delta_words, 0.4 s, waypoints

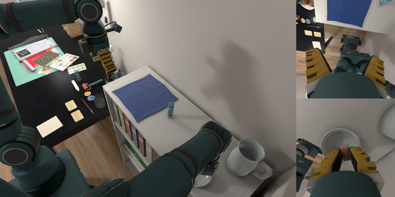R 171 625 249, 2 100 0, 99 -2 -12, 16. L -169 397 533, 0 100 0, 60 0 -80, 87. Camera 689, -1 74 67, 100 2 0

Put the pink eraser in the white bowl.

R left 1 down 38 away 2 tipnear 1 tipright 7 close 4 L open 1
